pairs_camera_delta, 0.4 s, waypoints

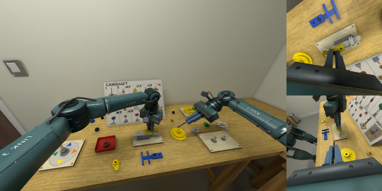R 237 133 499, -81 57 15, -15 -45 88, 4. L 40 185 537, 0 89 46, -85 -24 47, 9. Base. Camera 1311, 0 -89 -46

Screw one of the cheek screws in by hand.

R: position x=+0 y=+0 z=+0 grip=-4 | L: position x=+0 y=+0 z=+0 grip=+8 | base forward=+0 left=+0 turn_left=+0.0
